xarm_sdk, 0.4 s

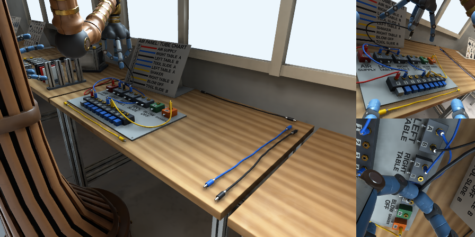R 445 104 214, 0 -1 -100, 90 -44 0, 0, tips 0 -8 165, 129 0 171, 0 10 164, -121 0 175. L 123 298 244, 84 -55 2, -19 -26 95, 195, tips 0 110 179, 110 0 179, 0 -109 179, -109 0 179. Camera -220 -1006 505, 63 64 -44, 72 -70 0
right.set_servo_cartesian([444.5, 104.4, 214.1, 179.7, 0.4, 63.8])
right.set_gripper_position(0)
right.move_thumb(0.0, -8.4, 164.5)
right.move_index(129.2, 0.0, 171.0)
right.move_middle(0.3, 9.7, 164.4)
right.move_ring(-120.7, -0.3, 174.7)
left.set_servo_cartesian([122.7, 298.4, 243.8, 89.0, -18.8, 57.2])
left.set_gripper_position(850)
left.move_thumb(0.0, 109.8, 178.6)
left.move_index(110.1, 0.0, 178.6)
left.move_middle(0.0, -109.4, 179.4)
left.move_ring(-109.3, 0.0, 179.3)

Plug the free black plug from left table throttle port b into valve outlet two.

right.set_servo_cartesian([390.4, 115.3, 196.4, 180.0, -0.2, 64.3])
right.set_gripper_position(1)
right.move_thumb(0.0, -2.9, 160.3)
right.move_index(132.0, 0.0, 168.9)
right.move_middle(0.1, 1.9, 159.5)
right.move_ring(-120.8, -0.3, 174.1)
left.set_servo_cartesian([122.5, 297.7, 244.0, 89.1, -18.8, 57.1])
left.move_thumb(0.0, 110.3, 178.7)
left.move_index(110.2, 0.0, 178.5)
left.move_middle(0.0, -109.8, 179.2)
left.move_ring(-109.9, 0.0, 179.5)
